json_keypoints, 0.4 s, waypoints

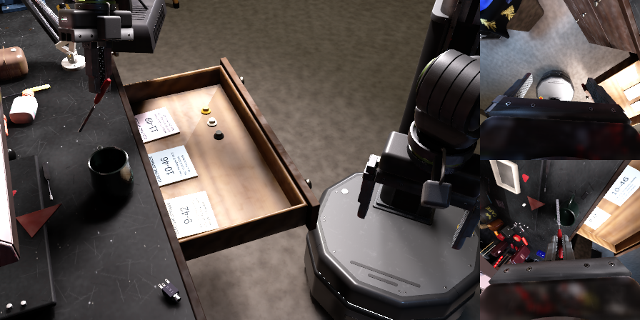R 529 -545 302, 43 16 -89, -87 33 -36, 9. L 601 -14 295, 0 0 -100, 0 -100 0, 110. Camera 1065 -46 807, -65 -29 -70, -41 91 0
{"right": {"points": [477.9, -564.3, 409.1, 541.8, -549.8, 307.6, 516.7, -540.4, 297.2]}, "left": {"points": [600.9, -14.4, 414.9, 600.7, -79.2, 294.8, 600.6, 50.8, 295.0]}}

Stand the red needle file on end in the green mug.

{"right": {"points": [487.7, -568.0, 410.1, 552.8, -545.1, 311.1, 532.3, -530.7, 304.4]}, "left": {"points": [600.6, -14.2, 414.9, 600.5, -79.1, 294.9, 600.4, 50.9, 295.0]}}
